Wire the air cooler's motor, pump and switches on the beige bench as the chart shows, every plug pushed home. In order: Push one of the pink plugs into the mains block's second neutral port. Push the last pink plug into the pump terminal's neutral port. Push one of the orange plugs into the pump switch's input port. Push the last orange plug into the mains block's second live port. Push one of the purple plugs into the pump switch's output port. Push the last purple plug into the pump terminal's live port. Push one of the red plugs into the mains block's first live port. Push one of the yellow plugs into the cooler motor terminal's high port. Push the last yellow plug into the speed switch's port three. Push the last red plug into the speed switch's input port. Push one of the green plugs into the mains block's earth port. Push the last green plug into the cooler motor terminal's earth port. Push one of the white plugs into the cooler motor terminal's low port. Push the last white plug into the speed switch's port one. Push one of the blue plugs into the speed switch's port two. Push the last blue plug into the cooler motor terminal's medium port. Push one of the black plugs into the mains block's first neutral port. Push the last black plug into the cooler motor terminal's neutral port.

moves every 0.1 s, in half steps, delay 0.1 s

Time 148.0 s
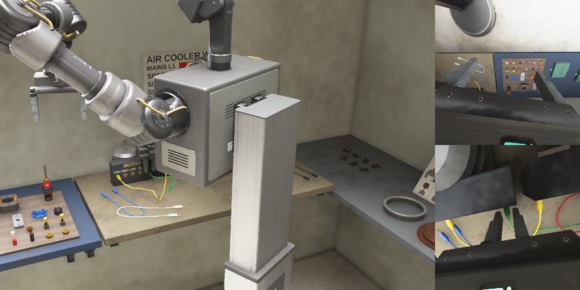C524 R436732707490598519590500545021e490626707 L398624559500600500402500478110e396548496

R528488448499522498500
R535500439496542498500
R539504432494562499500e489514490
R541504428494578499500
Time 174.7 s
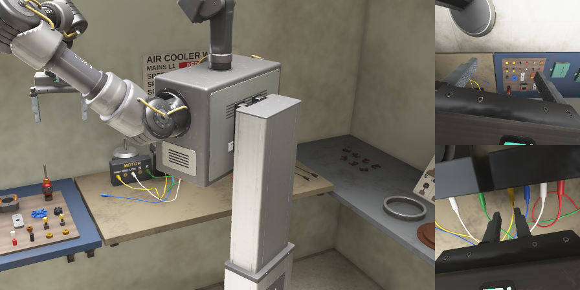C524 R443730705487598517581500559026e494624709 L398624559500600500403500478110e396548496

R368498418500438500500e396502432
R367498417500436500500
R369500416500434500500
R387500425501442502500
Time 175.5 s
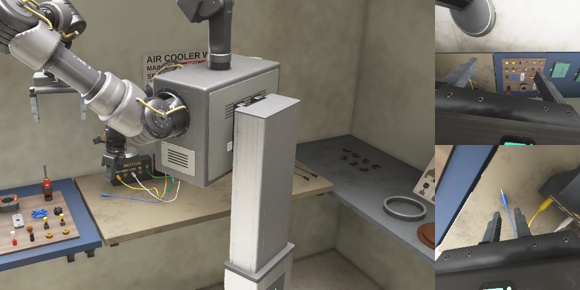C524 R398730675480598504518500598026e463626681 L397624559500600500402500478110e396548496

hold
hold
hold
R495512503
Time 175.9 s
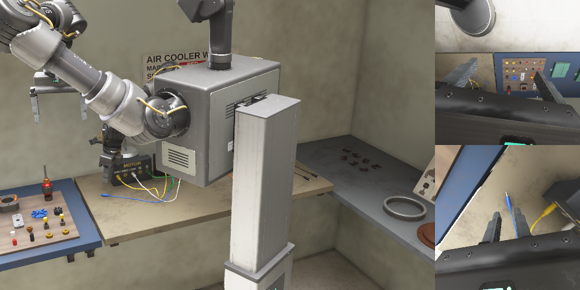C524 R398730675480598503517500599026e463626680 L398624559500600500402500478110e396548496

R492526505500498500500
R490546507
R488558503
R489562502501498502500
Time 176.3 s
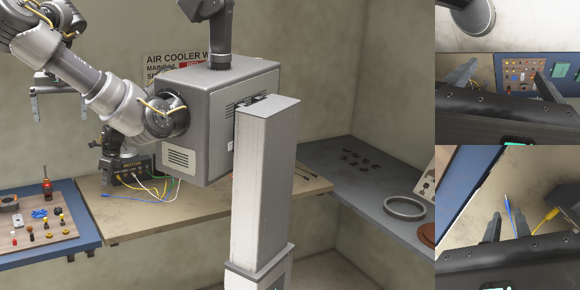C524 R396736676480598503516500599026e461634674 L398624559500600500403500478110e396548496

R494554502
R498536501
R500518500500502500482
R500506500
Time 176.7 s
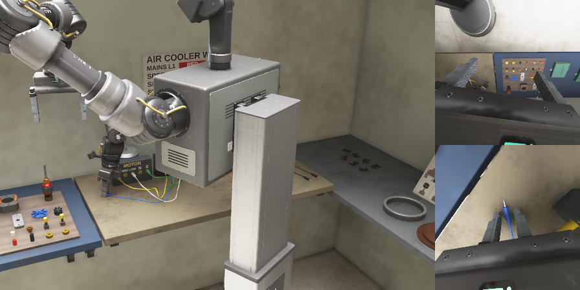C524 R395746676480598503515500599026e460642668 L398624559500600500403500478110e396548496

hold
hold
hold
hold
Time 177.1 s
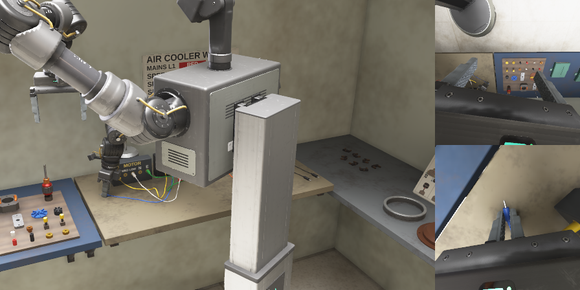C524 R395747676480598503516500599011e460643667 L398624559500600500402500478110e396548496

R500498500500500500496
R500492500
R501480502
R504452502501502502500
R509428503499506503500
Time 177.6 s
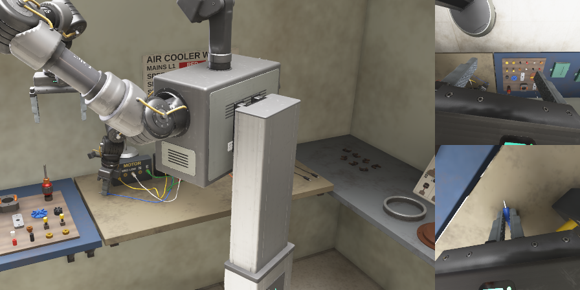C524 R395742676479598504516500599011e461638672 L397624559500600500403500478110e396548496

R526424511500520504500e531440578
R543440515502536506500
R554464520502554511500
R559484521506566513500
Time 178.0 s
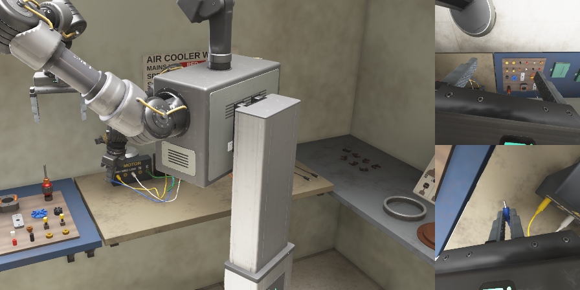C524 R402729679476596511539500592011e469628687 L398624559500600500402500478110e396548496

R562502522508574512500
R558510524509574511500
R555516522511568510500
R546520516512556507500
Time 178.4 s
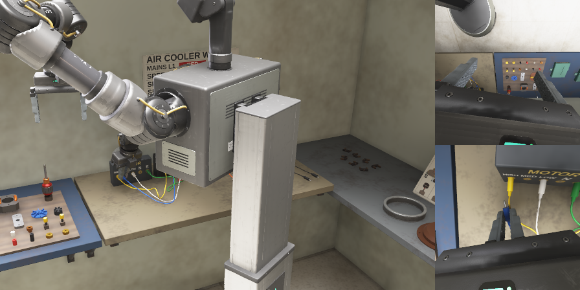C524 R415731684477593529579501561011e474633692 L398624559500600500403500478110e396548496

R531514511508538505500
R516508506504520502500
R507504503502510499500
hold
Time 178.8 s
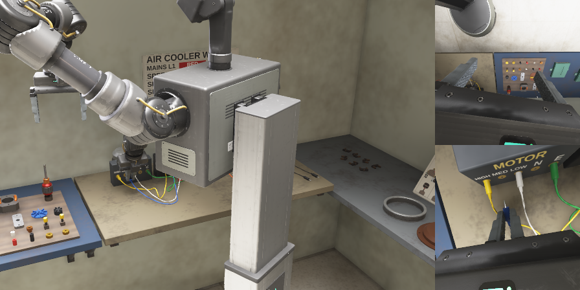C524 R419733686482591536590500544011e474637691 L398624559500600500403500478110e396548496

R500498500500500500500
hold
R500500500
hold
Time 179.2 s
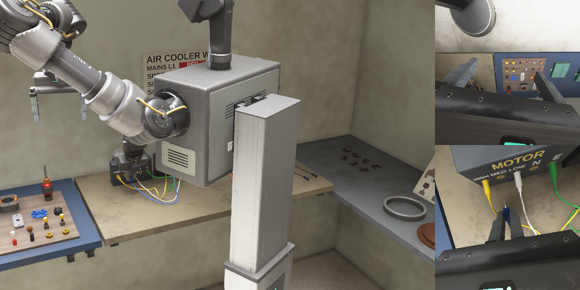C524 R419733686482591536590500544011e474637691 L398624559500600500402500478110e396548496

R499502503497500499500
R497506507492500495500
R495510515486500493500
R490514521482500490500
